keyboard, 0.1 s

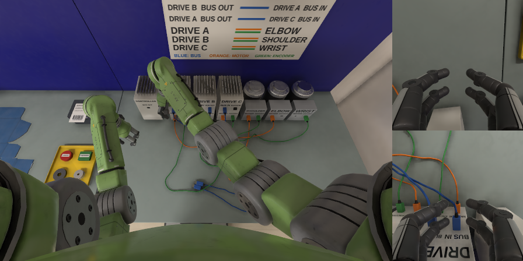R -111 668 444, 2 100 -2, -100 2 -3, 29, tips 18 -23 147, 18 22 147, -18 23 147, -18 -23 147. L -303 697 325, 1 100 2, -98 0 18, 28, tips 19 22 146, 18 -22 146, -18 -23 147, -18 22 146. Base. Head 0 62. Camera 1646, 0 88 47, 100 0 0

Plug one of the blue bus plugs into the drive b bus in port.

R> d2 r7 s20 q2 x1
